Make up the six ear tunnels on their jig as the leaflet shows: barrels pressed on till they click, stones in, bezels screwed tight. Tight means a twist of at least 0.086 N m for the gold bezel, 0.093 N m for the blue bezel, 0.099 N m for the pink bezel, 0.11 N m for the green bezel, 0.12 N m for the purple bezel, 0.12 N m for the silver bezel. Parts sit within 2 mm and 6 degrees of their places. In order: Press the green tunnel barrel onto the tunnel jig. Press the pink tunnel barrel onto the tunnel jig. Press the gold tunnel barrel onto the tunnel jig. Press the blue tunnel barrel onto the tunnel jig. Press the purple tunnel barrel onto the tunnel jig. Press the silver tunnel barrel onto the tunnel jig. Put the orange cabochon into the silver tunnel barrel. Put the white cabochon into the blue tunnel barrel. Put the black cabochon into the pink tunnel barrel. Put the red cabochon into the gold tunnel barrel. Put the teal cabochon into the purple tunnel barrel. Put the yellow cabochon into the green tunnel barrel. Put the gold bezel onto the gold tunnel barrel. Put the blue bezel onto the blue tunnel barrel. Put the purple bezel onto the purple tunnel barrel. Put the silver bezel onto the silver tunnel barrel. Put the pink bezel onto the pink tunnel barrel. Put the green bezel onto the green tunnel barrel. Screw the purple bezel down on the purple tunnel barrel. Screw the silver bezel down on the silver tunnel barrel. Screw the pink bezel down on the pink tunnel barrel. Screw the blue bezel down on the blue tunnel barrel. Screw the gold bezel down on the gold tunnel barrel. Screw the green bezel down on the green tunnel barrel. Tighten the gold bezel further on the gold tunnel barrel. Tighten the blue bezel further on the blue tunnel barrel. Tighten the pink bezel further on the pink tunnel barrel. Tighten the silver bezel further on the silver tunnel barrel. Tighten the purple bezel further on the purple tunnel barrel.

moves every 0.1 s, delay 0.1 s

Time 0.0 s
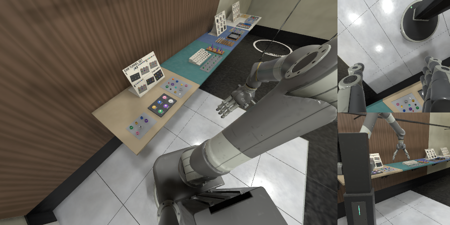C555 R606646358500600500404500473152t500408676i530590678m500590678r470590678e565527283

hold
B500500497
B501500490
B502500480
B503500470
R501500500 B504500461
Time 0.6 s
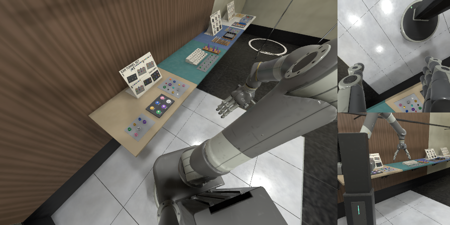C555 R606646358500600500404500472152t500408676i530590678m500590678r470590678e565527283

R501500499 B505500452
B506500445
B507500438
B508500432
R501500500 B508500428
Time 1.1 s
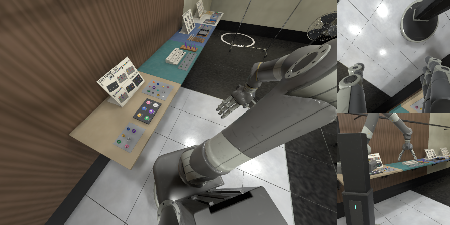C555 R606646358500600500404500472152t500408676i530590678m500590678r470590678e564527283

B508499425
B508499422
B508499422
B508499422
B508499424
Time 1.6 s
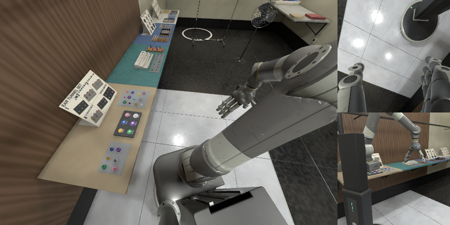C555 R606646358500600500404500472152t500408676i530590678m500590678r470590678e564527284

B508499428
B508499432
B507500437
B506500443
B505500450
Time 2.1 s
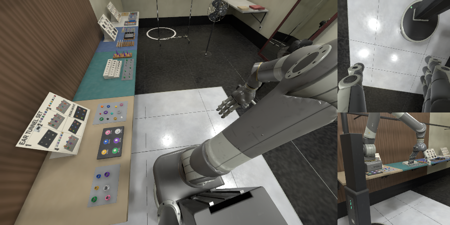C555 R606646358500600500404500473152t500408676i530590678m500590678r470590678e565527283

R499500500 B504500459
B503500468
B503500477
B502500487
R499500501 B502500496
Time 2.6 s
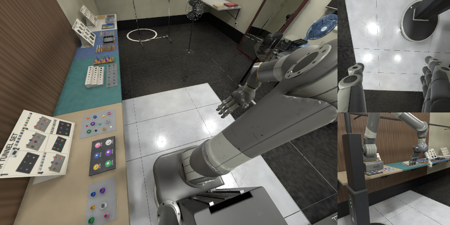C555 R606646358500600500404500473152t500408676i530590678m500590678r470590678e565527283

B507500501
B518500501
B529500501
B538500501
B546500501
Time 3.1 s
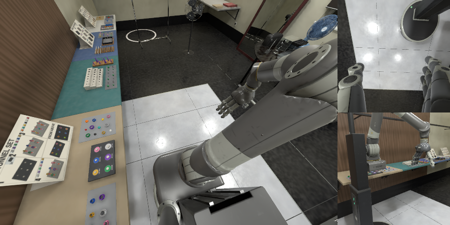C555 R606646358500600500404500472152t500408676i530590678m500590678r470590678e566527281

B553500501
B559500501
B563500501
B565500501
B565500500
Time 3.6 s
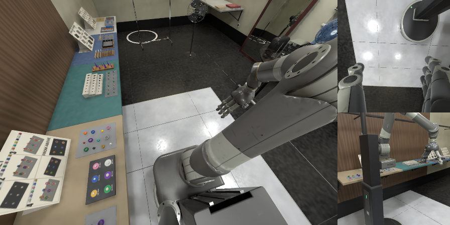C555 R606646358500600500404500472152t500408676i530590678m500590678r470590678e566527280

B565500500
B562500501
B556500501
B550500501
B543500500
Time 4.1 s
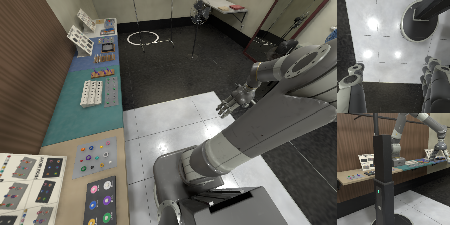C555 R606646358500600500404500472152t500408676i530590678m500590678r470590678e566527280

B534500500
B524500500
B514500500
B504500501
B500500506
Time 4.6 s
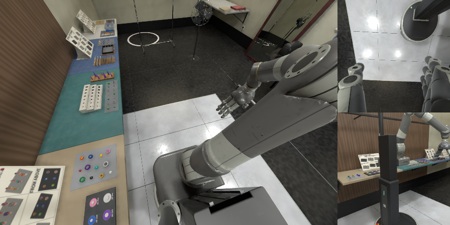C555 R606646358500600500404500473152t500408676i530590678m500590678r470590678e565527283

B501500513
B502500520
B503500527
R499499500 B503500535
B504500542
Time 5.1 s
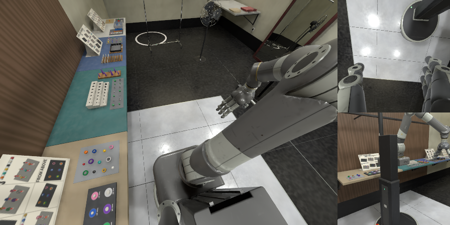C555 R606646358500600500404500473152t500408676i530590678m500590678r470590678e565527282

B505500548
B506500553
B506500559
R499500500 B507500564
B507500568
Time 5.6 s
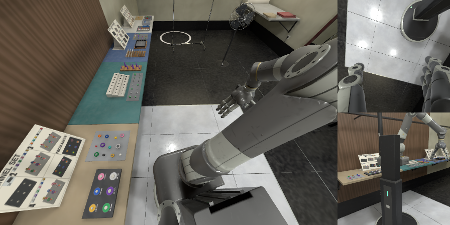C555 R605646358500600500404500473152t500408676i530590678m500590678r470590678e566527282

B508500572
B508501575
B508501578
B509501580
B509501581
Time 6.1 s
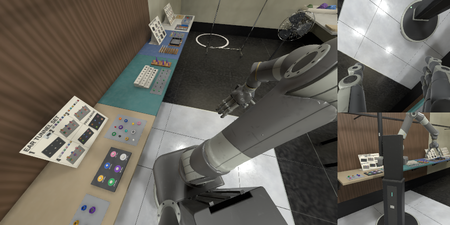C555 R605646358500600500404500472152t500408676i530590678m500590678r470590678e566527282

B509501582
B509501581
B508501580
B508501579
B508501576
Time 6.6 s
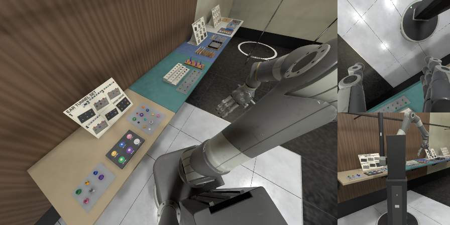C555 R605646358500600500404500473152t500408676i530590678m500590678r470590678e566527282

B508501573
B508501570
B507501565
B506501560
B506500555
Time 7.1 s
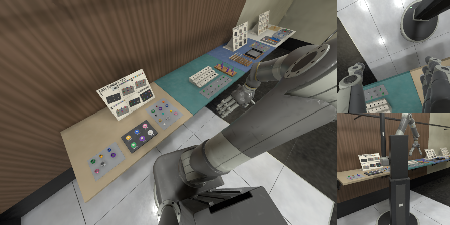C555 R605646358500600500404500473152t500408676i530590678m500590678r470590678e566527282

B505500550
B504500545
R501500499 B504500538
B504500530
B503500523
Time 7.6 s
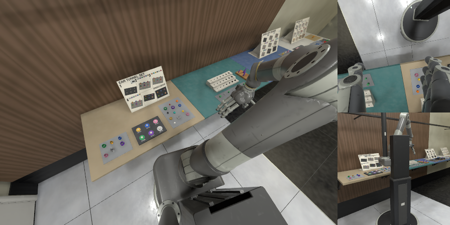C555 R605646358500600500404500472152t500408676i530590678m500590678r470590678e565527283

B501500517
R501500499 B500500509
hold
hold
hold
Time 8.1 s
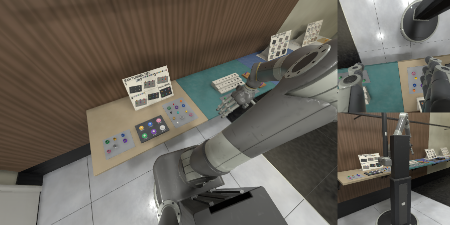C555 R606646358500600500404500473152t500408676i530590678m500590678r470590678e565527283

hold
R495501499
R489503499
R476506498500501500500
R464509496500502500500
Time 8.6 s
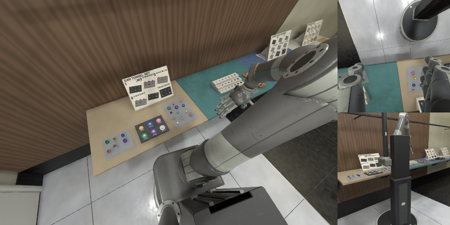C555 R602647358500600500404500473152t500408676i530590678m500590678r470590678e564527283

R456511495
R452513495500501500500
R451513495500502500500
R451513494500502501500
R450513494500502501500
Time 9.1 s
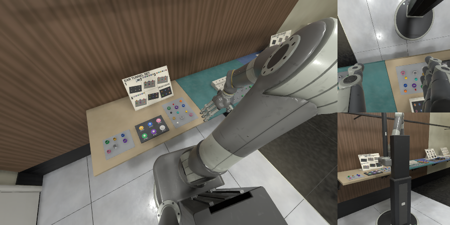C555 R577654355501600500403501476152t500408676i530590678m500590678r470590678e552523283

R452513495500502501500
R452513495500502501500
R451513495
R451513495500501500500
R451513495500502500500
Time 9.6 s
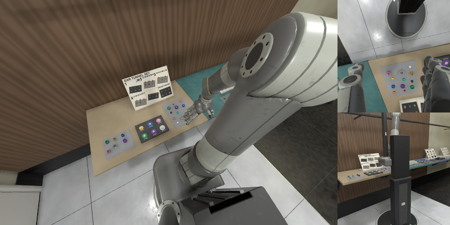C555 R549662352501600500402501480152t500408676i530590678m500590678r470590678e542521284

R451513495500502501500e500501508
R451513495500502501500e503503512
R452513495500502501500
R451513495
R451513495500502501500
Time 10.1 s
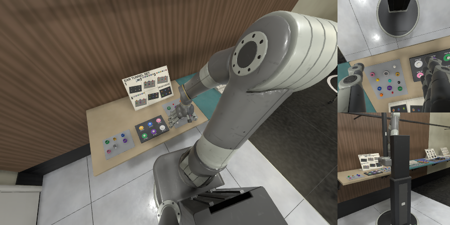C555 R522669349501600500401501484152t500408676i530590678m500590678r470590678e541522290

R452514495
R451514495500502501500
R451513495501502501500
R451513495501502501500
R453512495
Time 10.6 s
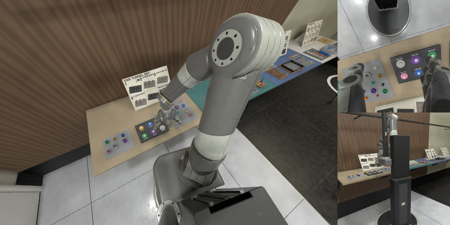C555 R494677346501600500401501488152t500408676i530590678m500590678r470590678e536526305

R458511496500501501500
R465509496500501501500
R475506497500501501500
R485504498
R494502499
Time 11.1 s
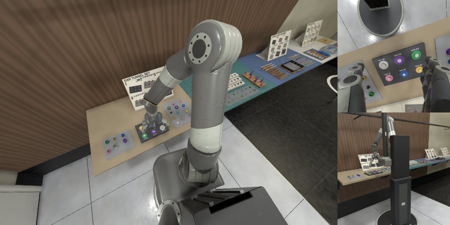C555 R475682345501600500400501490152t500408676i530590678m500590678r470590678e526532317

hold
hold
hold
Ri500502499r500502499
Ri500511495r500511495
Ri500517491r500517491
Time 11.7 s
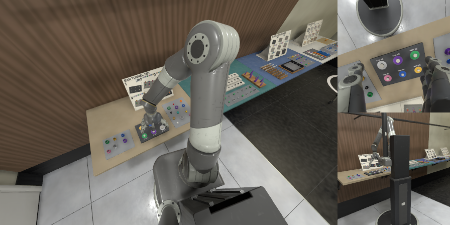C555 R474682344500600500401500490152t500408676i530590678m500590678r470590678e525532318

Ri500523487r500523487
Ri500521487r500521487
Ri500518487r500518487
Ri500511491r500511491
hold
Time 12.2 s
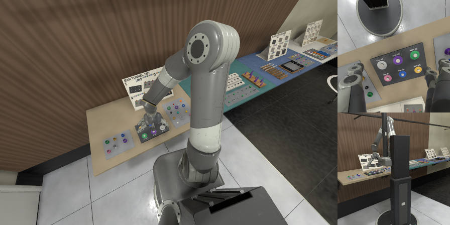C555 R474682344500600500401500490152t500407676i530619662m500590678r470619662e525532318

hold
R496500499t500509500m500492500
R490501498500501500500t500512500m500488500
R478502497t500511500m500489500
R467504495500501500500t500509499m500490499
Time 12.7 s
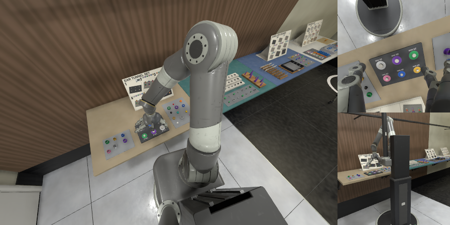C555 R472682344500600500400500491145t500415677i530624657m500583679r470624657e523533318

R460505492500502500500t500508499m500489499
R456505491500502501500t500507500m500489500
R453505491500502501500t500507500m500488500e473513512
R453505491500502501500t500507500m500488500e472514511
R454505492500502501500t500507500m500488500e471514507
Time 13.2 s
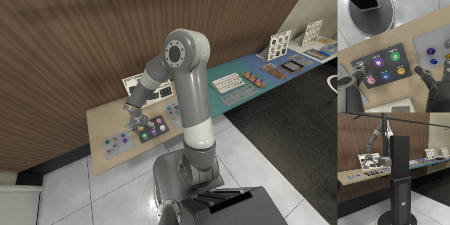C555 R450685340500600500400500494117t500426676i530624657m500566678r470624657e510539324

R454505492501502501500t500508499m500488500e470515505
R454505491501502501500t500508500m500488500
R454505491500502501500t500509500m500488495
R453505491500502501500t500509500m500488489
R454505492500502501500t500510500m500487483
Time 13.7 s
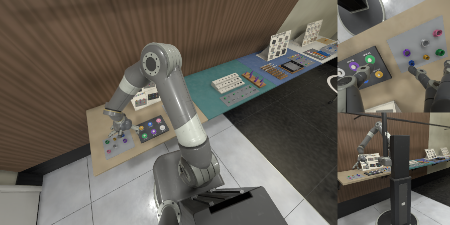C555 R424688335500600500400500499087t500437676i530624657m500547677r470624657e492548328

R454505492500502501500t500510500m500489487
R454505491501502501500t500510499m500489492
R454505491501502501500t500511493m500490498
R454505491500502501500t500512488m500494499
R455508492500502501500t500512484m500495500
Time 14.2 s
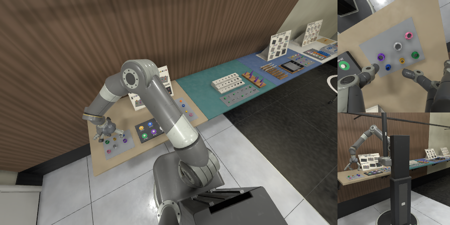C555 R398691331500600500400500503055t500451675i530624657m500529660r470624657e475560326

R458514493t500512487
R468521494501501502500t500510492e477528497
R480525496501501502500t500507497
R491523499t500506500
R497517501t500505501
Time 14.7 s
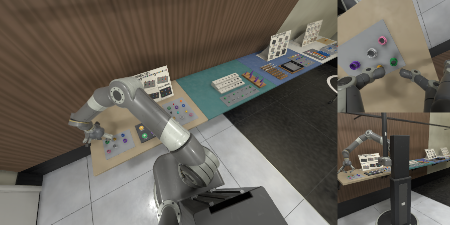C555 R378700327499600500400499506032t500468657i530624657m500524660r470624657e460575324

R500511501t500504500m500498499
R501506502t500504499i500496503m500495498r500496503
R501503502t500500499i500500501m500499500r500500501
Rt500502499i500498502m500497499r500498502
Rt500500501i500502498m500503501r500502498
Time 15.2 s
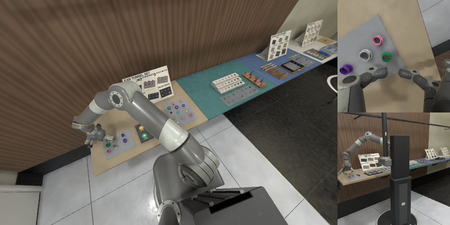C555 R377706328498600500400498506024t500474657i530622659m500521659r470622659e458579324

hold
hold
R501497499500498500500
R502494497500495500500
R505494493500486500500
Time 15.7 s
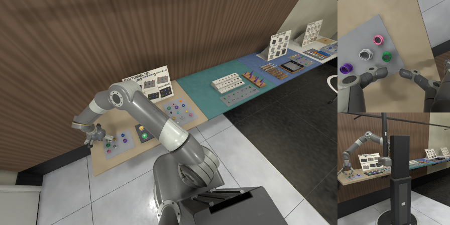C555 R377705327498600500400498504027t500474658i530624657m500524660r470624657e459578324

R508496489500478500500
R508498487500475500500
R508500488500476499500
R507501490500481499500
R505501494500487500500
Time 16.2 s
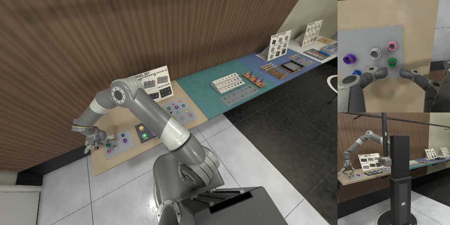C555 R381704321498600500407498463027t500474658i530624657m500524660r470624657e461575325

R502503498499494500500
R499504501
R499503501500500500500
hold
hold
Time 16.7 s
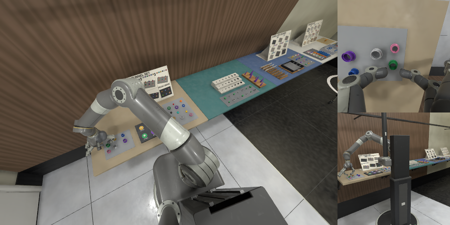C555 R382705321498600499411498455027t500474658i530624657m500524660r470624657e461576326

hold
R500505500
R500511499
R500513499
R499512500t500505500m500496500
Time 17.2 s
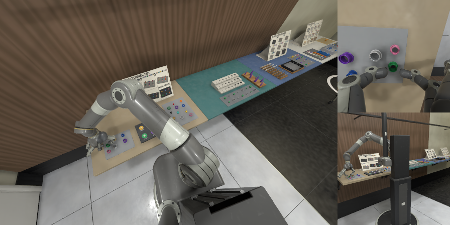C555 R381709320498600499411498455027t500474658i530624657m500524660r470624657e460577326

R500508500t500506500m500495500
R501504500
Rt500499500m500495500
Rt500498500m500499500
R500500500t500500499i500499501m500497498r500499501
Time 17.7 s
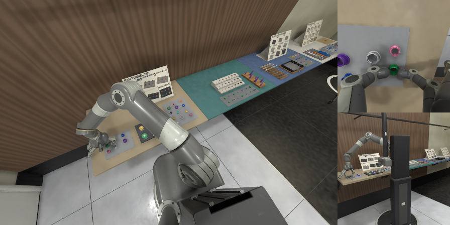C555 R381711320498600499411498455018t500478658i530624657m500519660r470624657e459580326

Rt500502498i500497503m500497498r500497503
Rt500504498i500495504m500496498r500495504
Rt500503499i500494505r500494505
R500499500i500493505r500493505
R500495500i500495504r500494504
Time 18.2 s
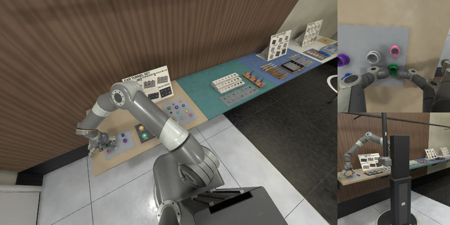C555 R381711320498600499411498455017t500478657i530619661m500518659r470619661e459580326

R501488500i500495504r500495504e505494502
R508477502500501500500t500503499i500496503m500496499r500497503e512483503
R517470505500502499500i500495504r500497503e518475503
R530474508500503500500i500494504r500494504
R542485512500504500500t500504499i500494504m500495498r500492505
